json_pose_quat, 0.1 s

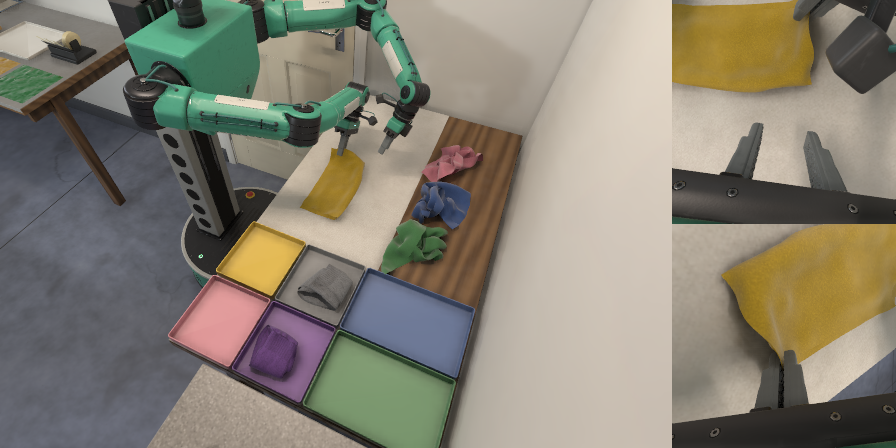R 452 144 38, -3 -53 -85, -5 -85 53, 2. L 609 156 108, -28 -28 -92, 3 95 -30, 42. Base. Camera 894 -853 1013, -26 56 -79, 91 42 0
{"right": {"position": [0.452, 0.144, 0.038], "rotation": [0.276, 0.961, -0.028, -0.008], "gripper": 0.002}, "left": {"position": [0.609, 0.156, 0.108], "rotation": [0.139, -0.037, -0.979, 0.146], "gripper": 0.042}, "base": [0.000, 0.000, 0.000]}

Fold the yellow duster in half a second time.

{"right": {"position": [0.447, 0.146, 0.028], "rotation": [0.280, 0.960, -0.016, -0.003], "gripper": 0.000}}
